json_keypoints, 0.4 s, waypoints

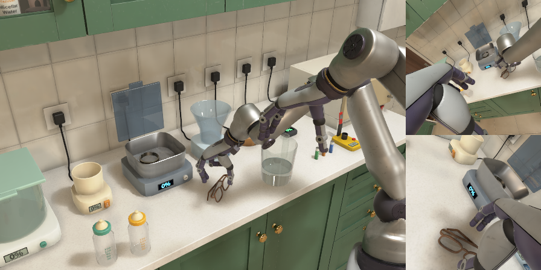R 536 -292 59, -12 2 -99, 97 -19 -12, 69, tips 16 9 137, 26 94 138, 5 95 137, -11 31 88. L 319 -30 387, 0 0 -100, -92 39 0, 106, tips 17 12 136, 28 -115 137, 5 -116 138, -18 -116 134. Camera 354 758 832, 18 -85 -50, -98 -21 -1
{"right": {"points": [550.4, -294.6, 177.9, 492.9, -283.3, 64.2, 579.2, -300.6, 53.4], "thumb": [16.4, 8.9, 136.7], "index": [26.4, 93.5, 137.5], "middle": [5.5, 94.5, 137.4], "ring": [-10.9, 30.8, 88.1]}, "left": {"points": [319.5, -30.4, 506.8, 261.6, -6.1, 386.8, 377.3, -54.9, 386.8], "thumb": [16.5, 12.1, 135.8], "index": [28.4, -114.9, 137.3], "middle": [5.5, -115.6, 137.8], "ring": [-17.6, -116.1, 133.8]}}

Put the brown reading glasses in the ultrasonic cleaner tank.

{"right": {"points": [549.5, -294.2, 145.5, 491.9, -282.7, 31.7, 578.9, -300.1, 21.0], "thumb": [16.4, 8.5, 136.7], "index": [26.1, 93.9, 137.5], "middle": [5.5, 94.9, 137.4], "ring": [-10.9, 30.5, 88.6]}}
